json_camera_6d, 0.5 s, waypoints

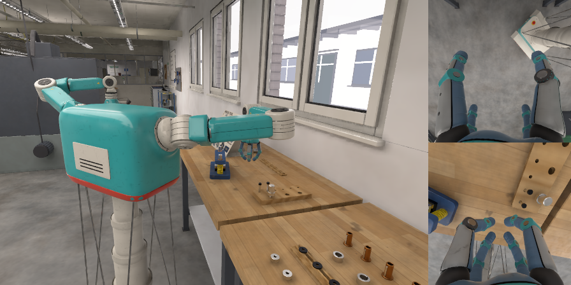R 164 71 1138, -1 97 26, -24 25 -94, 25, tips 0 -20 123, 20 0 123, 0 19 123, -19 0 123. L -562 -118 1383, -1 97 26, 87 14 -48, 126, tips 0 73 123, 73 0 123, 0 -73 123, -73 0 123. Base. Camera 529, 1 -97 -26
{"right": {"position": [0.164, 0.071, 1.138], "rotation": [0.970, 0.073, -0.234, -0.244, 0.251, -0.937], "gripper": 0.025, "thumb": [0.000, -0.020, 0.123], "index": [0.020, 0.000, 0.123], "middle": [0.000, 0.019, 0.123], "ring": [-0.019, 0.000, 0.123]}, "left": {"position": [-0.562, -0.118, 1.383], "rotation": [0.500, -0.220, 0.837, 0.866, 0.141, -0.480], "gripper": 0.126, "thumb": [0.000, 0.073, 0.123], "index": [0.073, 0.000, 0.123], "middle": [0.000, -0.073, 0.123], "ring": [-0.073, 0.000, 0.123]}, "base": [0.000, 0.000, 0.000]}

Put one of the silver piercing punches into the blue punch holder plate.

{"right": {"position": [0.240, 0.147, 1.112], "rotation": [0.825, 0.151, -0.544, -0.565, 0.202, -0.800], "gripper": 0.026, "thumb": [0.000, -0.019, 0.123], "index": [0.020, 0.000, 0.123], "middle": [0.000, 0.019, 0.123], "ring": [-0.020, 0.000, 0.123]}, "left": {"position": [-0.562, -0.119, 1.383], "rotation": [0.500, -0.220, 0.838, 0.866, 0.141, -0.480], "gripper": 0.126, "thumb": [0.000, 0.073, 0.123], "index": [0.073, 0.000, 0.123], "middle": [0.000, -0.073, 0.123], "ring": [-0.073, 0.000, 0.123]}, "base": [0.000, 0.000, 0.000]}
